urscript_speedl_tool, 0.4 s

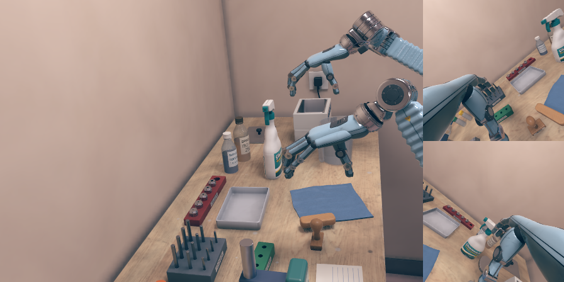R 272 414 1316, 0 100 0, -95 0 31, 108, tips 16 23 126, 25 155 127, 7 155 127, -11 156 122, -28 156 103. L 190 477 901, 0 100 0, 95 0 -31, 108, tips 16 -23 126, 25 -155 127, 7 -155 127, -11 -156 122, -28 -156 103. Camera 714, -5 38 92, 99 13 0

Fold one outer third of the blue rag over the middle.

speedl(in_tool([0.015, -0.014, 0.021, 0.00, 0.00, -0.05]), a=5) # right
rq_move(32) # right
set_thumb([0.000, 0.026, 0.005]) # right
set_index([0.000, -0.030, 0.000]) # right
set_middle([0.000, -0.030, 0.000]) # right
set_ring([0.000, -0.030, 0.000]) # right
set_little([0.000, -0.023, 0.008]) # right
speedl(in_tool([0.005, -0.003, 0.009, 0.00, 0.00, 0.02]), a=5) # left
rq_move(32) # left
set_thumb([0.000, -0.026, 0.005]) # left
set_index([0.000, 0.030, 0.000]) # left
set_middle([0.000, 0.030, 0.000]) # left
set_ring([0.000, 0.030, 0.000]) # left
set_little([0.000, 0.023, 0.008]) # left
